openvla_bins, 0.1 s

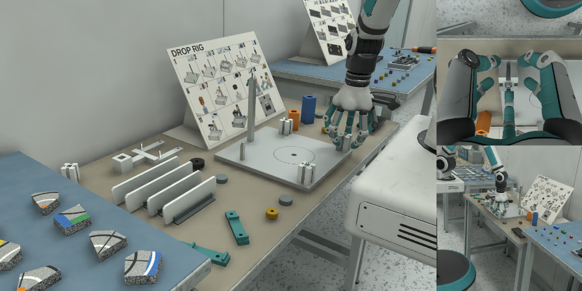R 344 -20 1030, -2 90 43, -100 -4 3, 56, tips 0 -36 147, 34 -11 147, 21 29 146, -22 29 146, -34 -11 147. Base. Camera 471, 0 -91 -42

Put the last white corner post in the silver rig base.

128 125 126 128 128 128 94 128 126 128 129 127 128 129 129 129 127 130 129 126 128 128 128 128 128
